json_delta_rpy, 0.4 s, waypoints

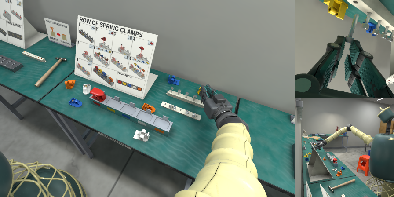R 904 -437 103, 64 71 -27, -74 67 -1, 12. Base. Camera 377 -571 637, 48 42 -77, 67 -74 1

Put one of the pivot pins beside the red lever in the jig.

{"arm": {"position": {"x": -61.0, "y": 52.7, "z": 30.0}, "rotation": {"roll": -11.4, "pitch": 10.0, "yaw": 24.2}, "grip": 0.06}, "base": {"forward": 0.1, "left": 0.0, "turn_left": 0.0}}
